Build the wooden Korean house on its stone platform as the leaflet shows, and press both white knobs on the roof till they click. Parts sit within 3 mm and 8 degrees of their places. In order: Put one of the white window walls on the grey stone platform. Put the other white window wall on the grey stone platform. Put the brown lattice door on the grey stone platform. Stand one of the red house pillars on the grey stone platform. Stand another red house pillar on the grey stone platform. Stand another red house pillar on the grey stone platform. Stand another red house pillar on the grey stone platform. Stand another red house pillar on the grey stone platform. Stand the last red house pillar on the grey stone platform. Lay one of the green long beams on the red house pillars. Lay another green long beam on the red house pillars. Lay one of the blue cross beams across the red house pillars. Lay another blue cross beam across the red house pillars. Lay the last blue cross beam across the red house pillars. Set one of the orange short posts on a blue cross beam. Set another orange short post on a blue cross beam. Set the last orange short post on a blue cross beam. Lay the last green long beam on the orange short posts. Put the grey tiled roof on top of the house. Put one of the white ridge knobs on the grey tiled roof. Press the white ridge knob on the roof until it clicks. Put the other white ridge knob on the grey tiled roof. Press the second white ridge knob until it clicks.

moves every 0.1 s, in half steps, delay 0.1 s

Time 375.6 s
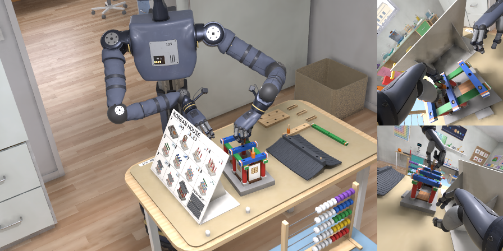C533 R498783667540588475519466408031t515524624i524570626m506570626r490540566l479539560e401746668 L533764628499600500593501537009t515467624i524442625m506443624r490459560l478460555e578732708

L500508500498500506500
L500506502498500504500
L500504502498500504500t500496499i500502500
L500502502498500502500
hold
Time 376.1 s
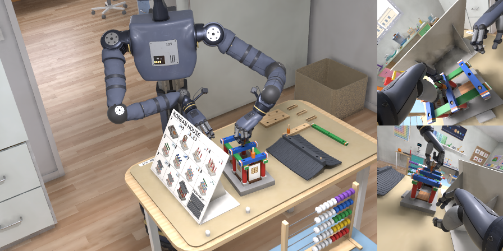C533 R498783667540588475519466408031t515524624i524570626m506570626r490540566l479539560e401746668 L533765628494600498593506537009t515467624i524442626m506443624r490459560l478460555e578733709

hold
Lt501496499i500504499m500501500
hold
hold
hold
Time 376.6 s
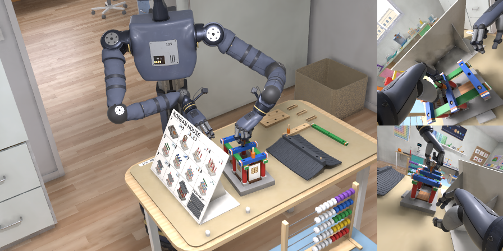C533 R498783667540588475519466408031t515524624i524570626m506570626r490540566l479539560e401746668 L533766628494600498593506537009t514466624i525442626m506442624r490459560l478460555e578733710

hold
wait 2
L498500498
L498500498502500500500
L498500498506500500500
L498498496508500497500
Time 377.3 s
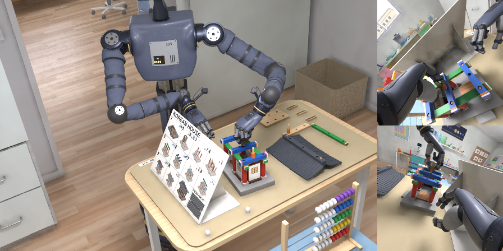C533 R498783667540588475519466408031t515524624i524570626m506570626r490540566l479539560e401746668 L532766628494600499593506537009t514466624i525442626m506443625r490459560l478460555e577733709

hold
L500500498502500500500
L500500500502500500500
hold
hold
